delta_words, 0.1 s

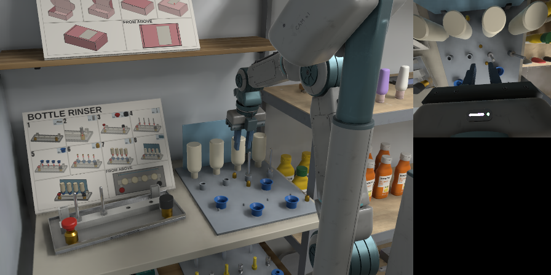R 112 488 1126, -6 98 16, 94 0 35, 28. Base. Camera 633, 0 38 93, 100 0 0

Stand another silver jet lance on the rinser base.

R right 23 down 5 away 19 tipaway 0 B500500500
